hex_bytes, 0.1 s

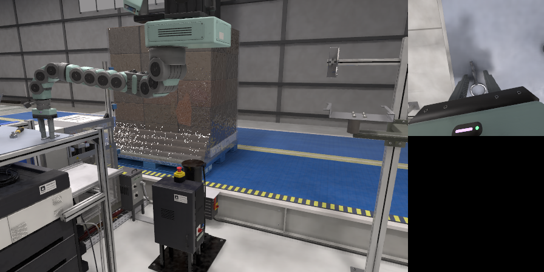R -812 339 1368, 0 100 0, -97 0 26, 41. Base. Camera 1661, 0 24 97, 100 0 0

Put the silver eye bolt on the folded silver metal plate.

800800800800800800C2D800800800
